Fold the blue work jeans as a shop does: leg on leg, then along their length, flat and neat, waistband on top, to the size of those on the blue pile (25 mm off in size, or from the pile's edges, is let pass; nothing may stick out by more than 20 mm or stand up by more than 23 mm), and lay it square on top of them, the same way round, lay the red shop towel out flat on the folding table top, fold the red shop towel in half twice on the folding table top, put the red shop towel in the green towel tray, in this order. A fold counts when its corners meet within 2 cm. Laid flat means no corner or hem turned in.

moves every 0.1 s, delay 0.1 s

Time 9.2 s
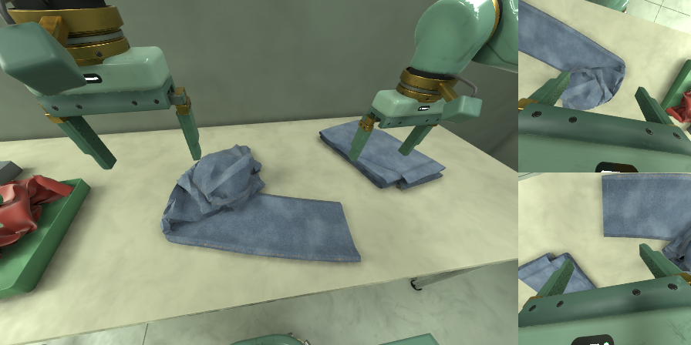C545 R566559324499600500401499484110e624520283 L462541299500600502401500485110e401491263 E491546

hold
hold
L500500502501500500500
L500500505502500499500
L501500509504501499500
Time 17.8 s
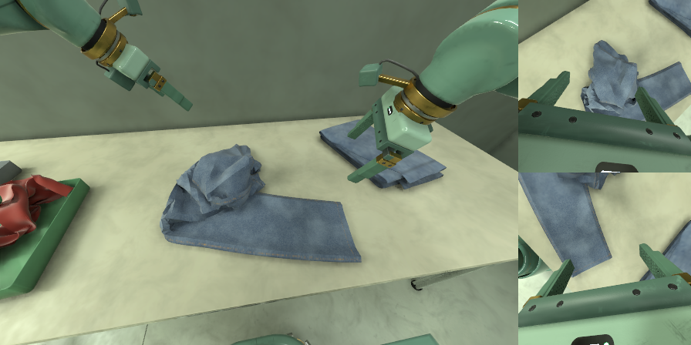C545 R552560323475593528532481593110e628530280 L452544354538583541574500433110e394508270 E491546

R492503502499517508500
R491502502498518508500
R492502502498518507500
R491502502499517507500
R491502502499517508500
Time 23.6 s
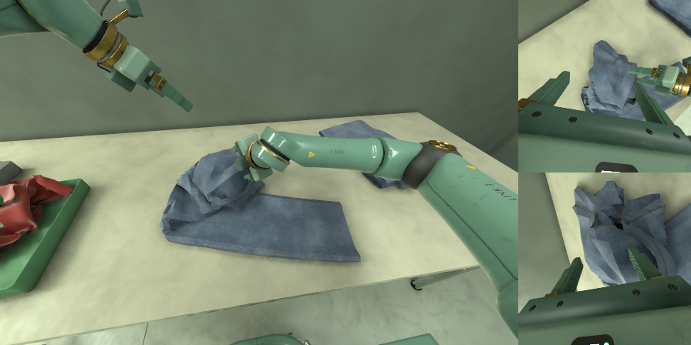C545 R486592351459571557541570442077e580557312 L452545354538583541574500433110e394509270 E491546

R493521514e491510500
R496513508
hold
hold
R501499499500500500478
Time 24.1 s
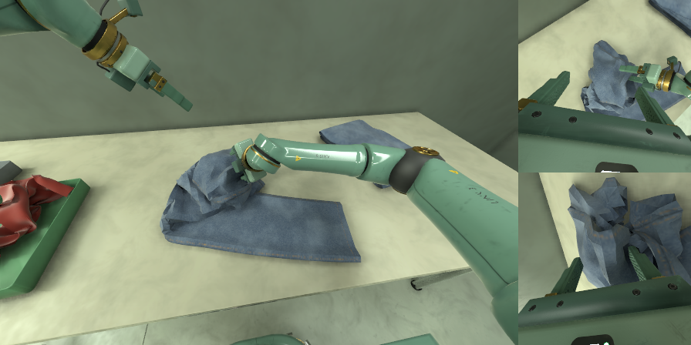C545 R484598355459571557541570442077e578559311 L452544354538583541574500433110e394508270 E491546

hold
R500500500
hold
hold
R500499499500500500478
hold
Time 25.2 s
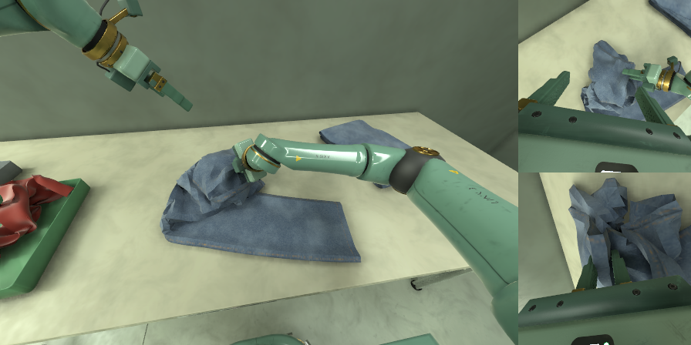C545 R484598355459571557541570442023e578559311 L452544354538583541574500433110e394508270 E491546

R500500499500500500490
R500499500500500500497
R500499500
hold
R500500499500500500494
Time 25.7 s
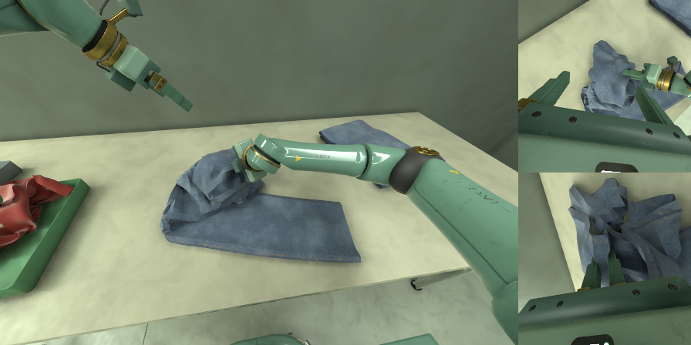C545 R484598355459571557541570442013e578559311 L452544354538583541574500433110e394508270 E491546

R500500499500500500494
R500499500500500500495
R500499500500500500495
R500499500500500500495
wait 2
R503485497501500501500 L496501497501500500500
R505471494502500501500 L491502494502501499500
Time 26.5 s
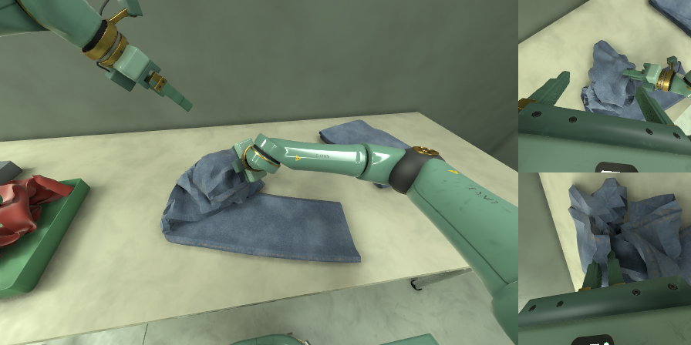C545 R484598355459571557541570442011e578559311 L452544354538583541574500433110e393509270 E491546

R506464493502500501500 L489502492502501498500
R507465494502500501500 L489503492501501498500
R508464495502500502500e511479501 L489502492501502498500
R509464495502500502500 L488501492
R508464495502500501500 L487501492502502499500
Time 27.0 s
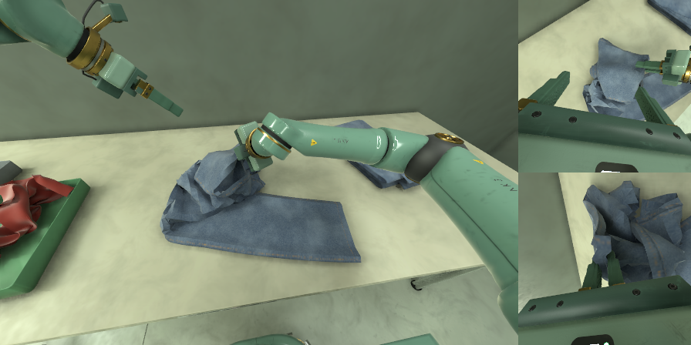C545 R488579352457568560539574445011e584549312 L446546350541580543572500431110e386512264 E491546

R507466497502500501500 L488501493502502498500
R507466499502500501500 L488502493
R507466499502500501500 L489502492501501499500
R507465497502500502500 L489502491502501498500
R507466496502501502500 L489502491502502498500
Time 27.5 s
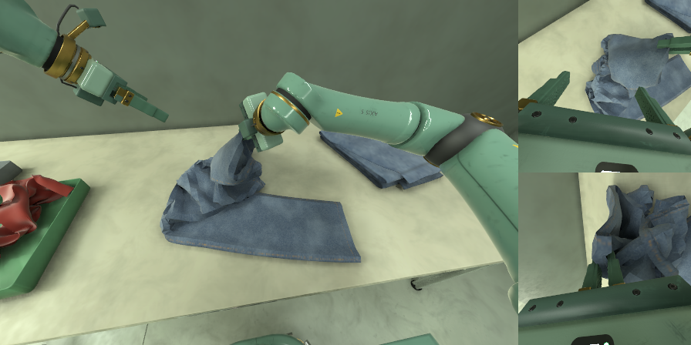C545 R492561351456565562537576447011e587540312 L440547346544578544570500429110e381516259 E491546

R506466496503501501500e505480498 L488502493
R506466497503501501500 L488502493501501499500
R507466497503502502500 L489502493501501498500
R507464496503502502500 L488502493502502498500
R507464496503502502500 L488501493502502498500
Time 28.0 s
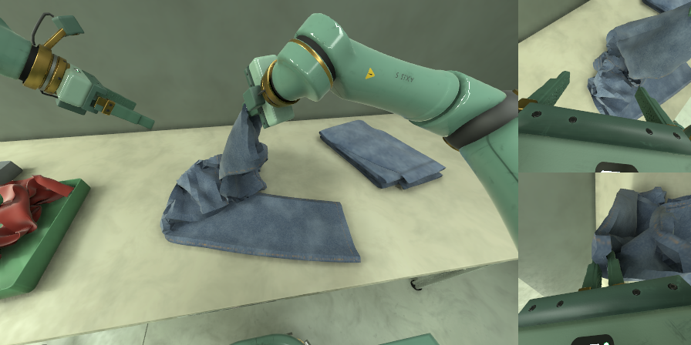C545 R495544349456560566534580450011e589531311 L433549342548575545569500427110e376519253 E491546

R507464496503501502500 L488501492
R509464496503501502500 L488502492501501499500
R510464496503502502500 L489502492502502498500
R510465496503502502500 L489502492
R509464496503502502500e504479493 L488502492501501498500
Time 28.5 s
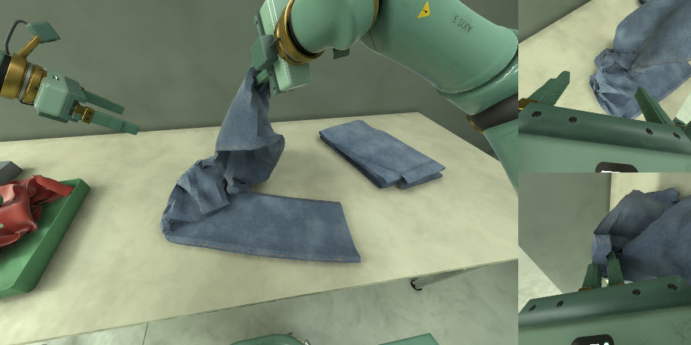C545 R500525347455555570530583453011e591522308 L427550339551572546566500425110e373523247 E491546

R509464498503502502500 L488502492502502499500
R510464499503501502500 L489501492502502499500
R510465500504501502500 L489501493501501498500
R511465500504502502500 L489501493501501498500
R510465499503502502500 L488502492501501498500
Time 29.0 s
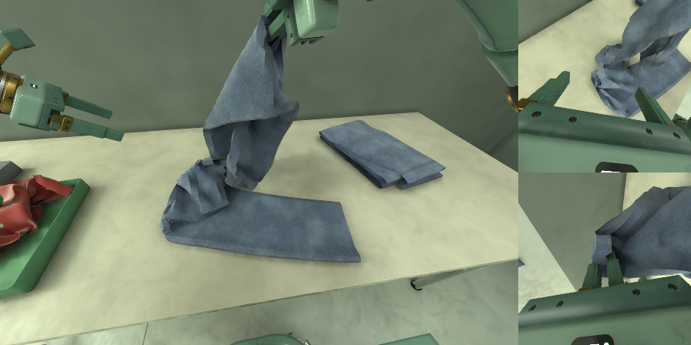C545 R505507347456550574526587457011e593513305 L421551335554570547565500424110e370526241 E491546

R510465499503502502500 L488502492502502498500
R510465499504502501500 L488503492
R511464499504501502500 L488503492501501499500
R511464498503501502500 L488502492502502499500
R511466498503502502500 L489501494502502498500
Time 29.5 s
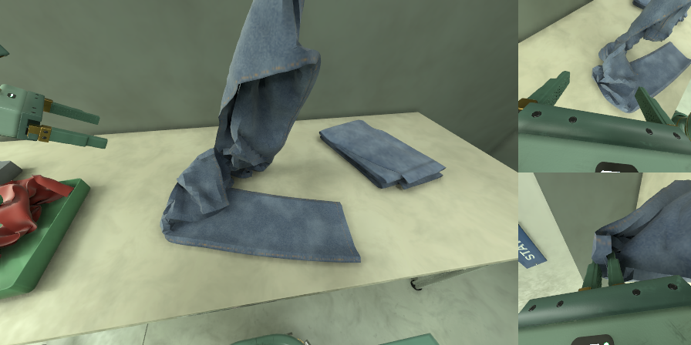C545 R510488347456545578522589461011e594505301 L414553331558567547563501422110e368529236 E491546

R507478498 L494500496
L498500498
hold
hold
hold
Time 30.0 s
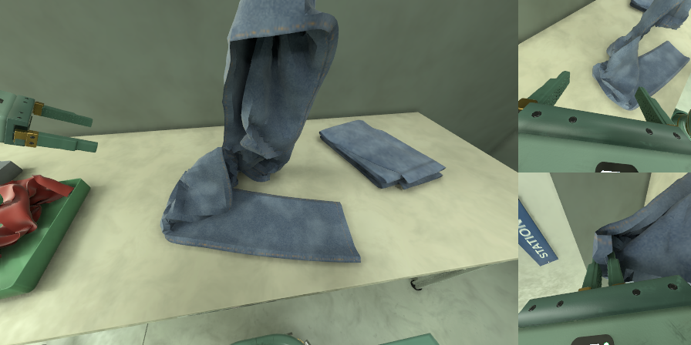C545 R512481347457543579520590462011e593503300 L412553330559565547562501421110e368530235 E491546

hold
L500499499
L500499498
hold
hold
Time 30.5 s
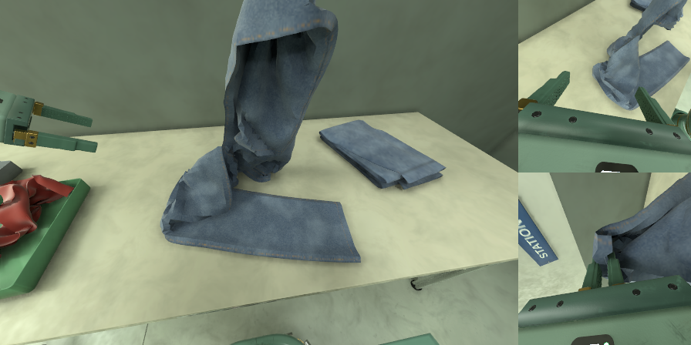C545 R512482347457543579520590462011e593503300 L412553329559565547562501421110e368530234 E491546

hold
hold
hold
E500498
E502481
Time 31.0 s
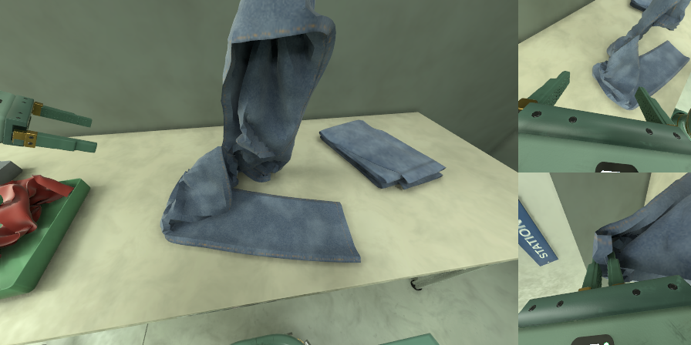C545 R512482347457543579520590462011e593503300 L412553329559565547562501421110e368530234 E491546

E505452
E508421
E510403
E509407
E507433
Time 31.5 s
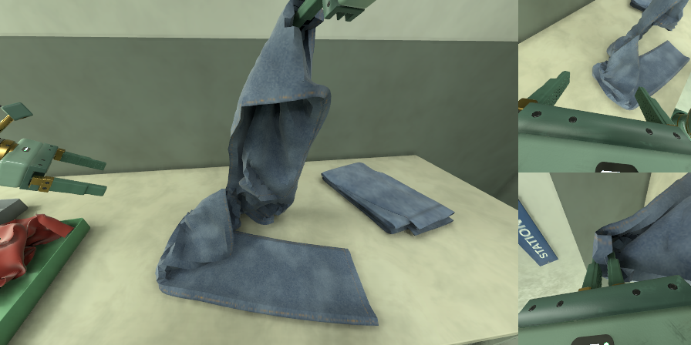C527 R516488344459543581519590462011e595509295 L415560329561565545559501419110e368537235 E493527

hold
hold
hold
hold
hold
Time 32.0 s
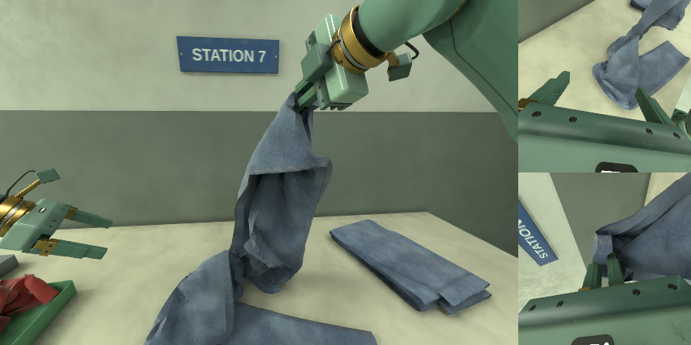C516 R518492343461543581518590461011e597513292 L416564330561565544558501418110e368541237 E494517

hold
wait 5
R500497498 L500498499
R500494498e500495498 L501495499e500497500
R500490497e500492497 L501491499e501495500
R500486497e500489497 L501487498e501492500
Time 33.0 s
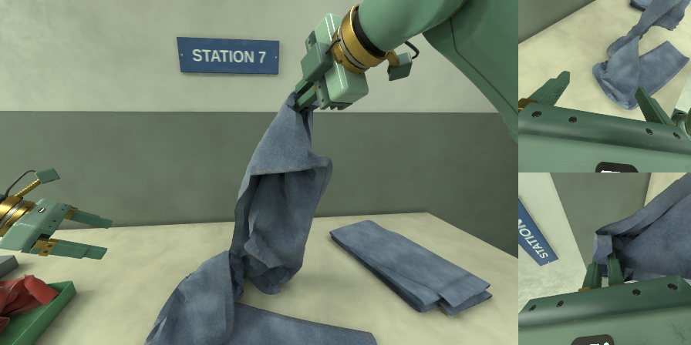C516 R518492343461543581518590461011e596512292 L417563330561565544558501418110e368540237 E494517

R500484497501500500500e499487497 L500484498e502489499
R501481497e499484495 L500482499e502485499
R501479498e498483495 L500480499e502484500
R501475499e497480495 L501476499e502484500
R500472498e497478494 L500474499e503481500
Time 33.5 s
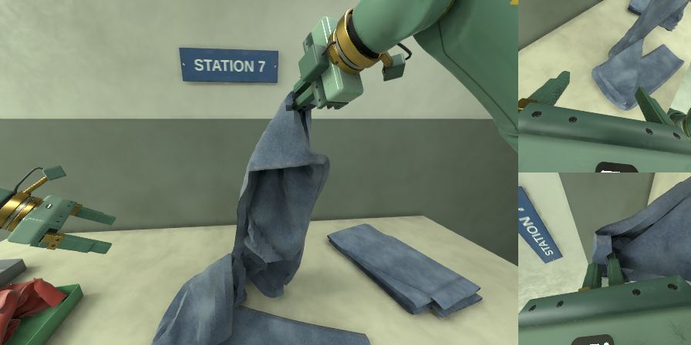C516 R517491346461543581519590462011e595512293 L416562334561565544558501418110e369541241 E494517

R500475497e498480495 L500477498e503481499
R500478498e499481496 L501479499e503481499
R501478500501500501500e500480495 L500478500e503479499
R501477499e500479495 L500478499e503479499
R501476498e499479495 L500478498501500501500e503479499
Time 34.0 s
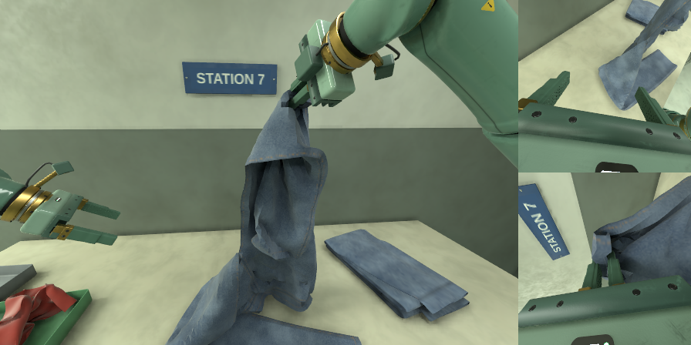C516 R517490351460542582518591462011e594513295 L415562338561565544558501418110e370542246 E494517

R500475499e498478495 L500477499e503478499
R500476499e498479496 L500477500e503479500
R501477499e498479496 L500477500e503479500
R501478499e499479496 L501479499e503480500
R500477499e498479496 L501478499e503480500
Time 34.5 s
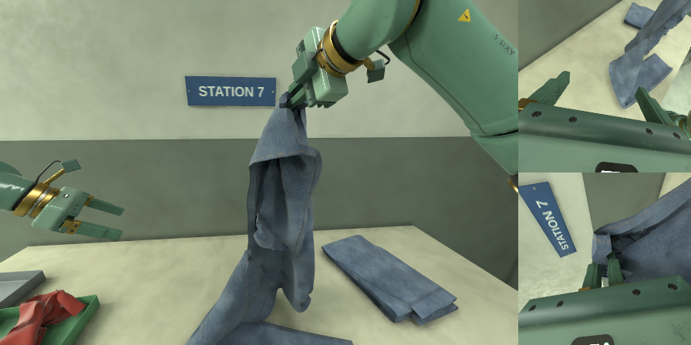C516 R517490355460542582518591462011e592513297 L415562343561566545558502418110e371543250 E494517

R500477499e498479496 L500478499e502479500
R500480498e499482497 L500481499e502481499
R500480498e499482497 L500481499e502482500
R501480499e499482497 L500481499e502483500
R501482499e499483498 L500483499e502484500
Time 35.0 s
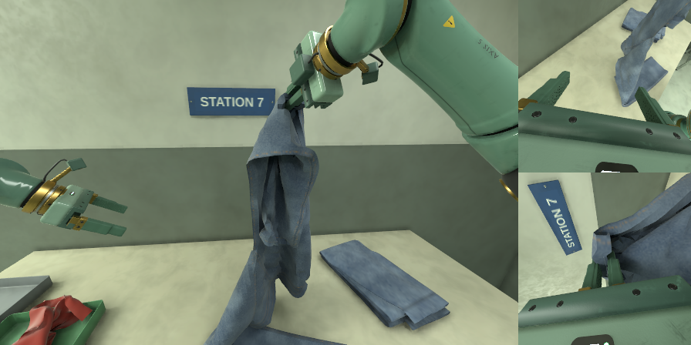C516 R516490358460542582518591462011e591513298 L415562346561565545558502418110e372543253 E494517

R501481499e499482498 L500482499e502482500
R500479499e498481498 L500480500e502481500
R500478499e498480498 L500479499e502481501
R500478498e499479498 L500479499e502481500
R501476498e499478497 L501478499e502479500
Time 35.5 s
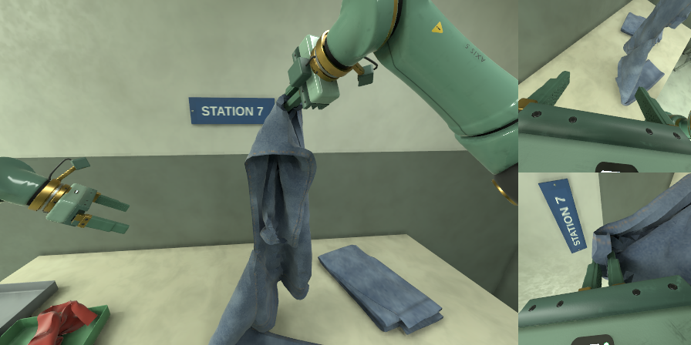C516 R516491361460542582518591462011e590514300 L414562348561566545558502418110e372544255 E494517

R501478499e499480498 L501480499e502480500
R500478499e498480498 L500479499e502480500
R500480499e499481499 L500481499e502482500
R500479499e499480499 L500480499e502481501
R501477499e499478498 L500478499e502479501
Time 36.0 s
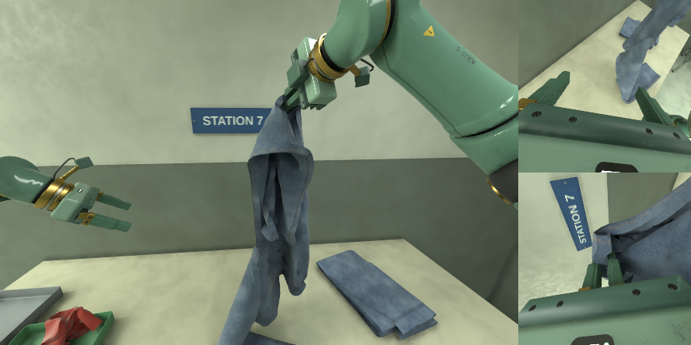C516 R515491363460542582518591462011e590514301 L414563350561566545558502418110e373544257 E494517

R501478499e498479498 L500479499e502480501
R500479498e498481499 L500480499e502482501
R500480499e499482500 L500482500e502483501
R500478499e499479499 L500480500499500499500e502480501
R501478499e499479499 L500478499e501480501
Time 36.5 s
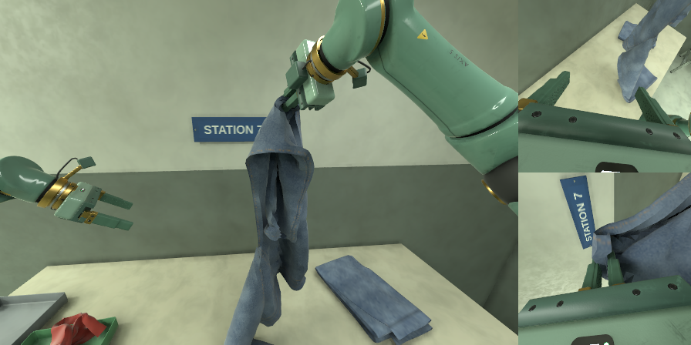C516 R515491364460542582518591462011e589514301 L414563352561566544558502418110e374545259 E494517

R501478498e499480499 L501479498500500500500e501481500
R501479499e499481500 L501480499e501482500
R500479499e499480500 L500481499e501482500
R500478499e499479499 L499480499e501481500
R500479499e499480499 L500480499e501482500
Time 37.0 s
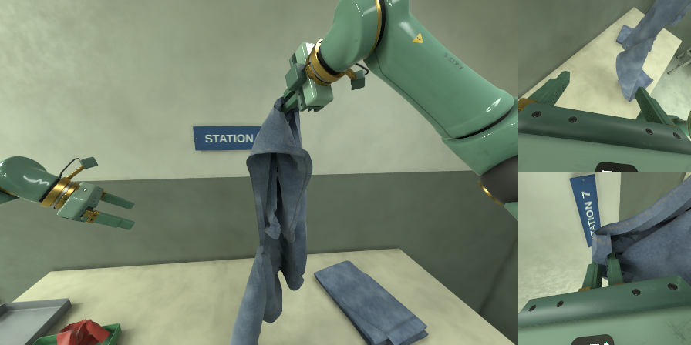C516 R515491366460542582518591462011e588515302 L414563353561566544558501418110e374545260 E494517

R501480498e499482500 L501481499e501483501
R501480498e499482500 L501481499e501483501
R500480498e499482500 L500481499e501484501
R500482499e500483501 L500484499e500485500
R500485499e502484501 L500487499e500485499
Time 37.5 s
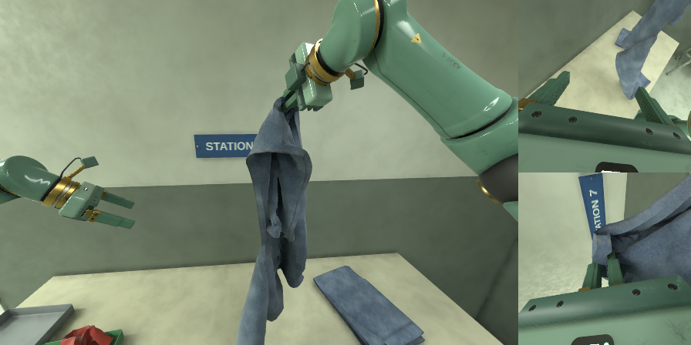C516 R515491366460542582518591462011e588515302 L414563354561565544558501418110e375546261 E494517

R501489499500500500500e501488501 L500490499e500489500
R501493498 L500493499
R500496498
hold
hold
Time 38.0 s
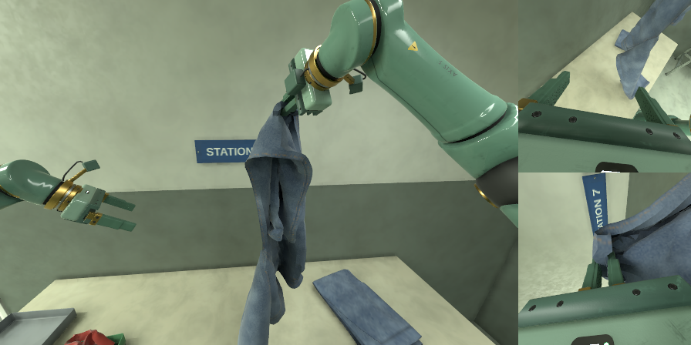C516 R515493366461543581519590461011e588517303 L414565354561566544558501418110e375548261 E494517

hold
hold
hold
E500503
E500521
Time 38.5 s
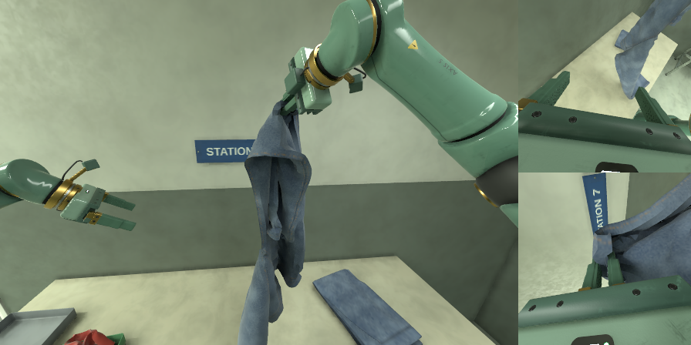C516 R515493366461543581519590462011e588517303 L414565354561565544558501418110e375548261 E494517

E500547
E500568
E500569
E500549
hold
